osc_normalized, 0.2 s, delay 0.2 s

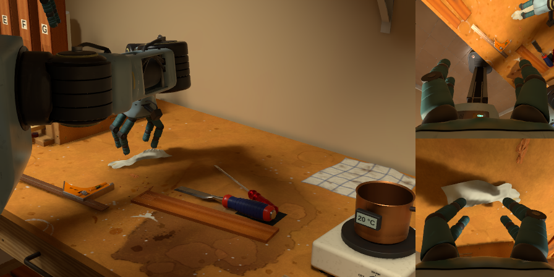R 642 -282 926, 12 9 -99, -55 83 1, 60, tips 19 -39 131, 19 38 131, -19 38 131, -19 -37 131. L 470 -72 1258, 0 0 -100, 0 -100 0, 112, tips 19 66 131, 19 -66 131, -19 -66 131, -19 66 131. Camera -824 -377 1496, 93 -5 -36, -5 -100 1

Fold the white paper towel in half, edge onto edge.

[-0.001, -0.003, -0.044, 0.000, 0.000, 0.000, -0.07, 0.000, 0.000, 0.000, 0.000, 0.000, 0.000, 0.000, 0.000, 0.000, 0.000, 0.000, 0.000, 0.000, 0.000, 0.000, 0.000, 0.000, 0.000, -1.00, 0.000, 0.000, 0.000, 0.000, 0.000, 0.000, 0.000, 0.000, 0.000, 0.000, 0.000, 0.000]
